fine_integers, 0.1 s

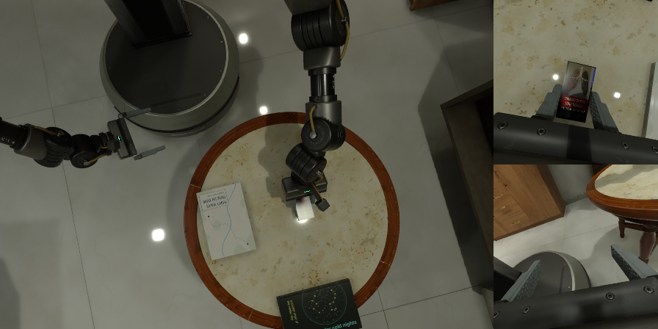R 331 -58 479, -16 91 -37, 98 11 -16, 110. L 647 319 515, 45 0 -89, 0 -100 0, 45. Camera 604 156 1492, -10 3 -99, 24 97 1
33105,-5792,47864,-14421,-14446,-7962,11000,64696,31872,51490,-30539,43,-7323,4511

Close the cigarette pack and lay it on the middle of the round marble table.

33118,-5804,47867,-14422,-14440,-7957,11000,68000,28961,50197,-30539,39,-7335,4312
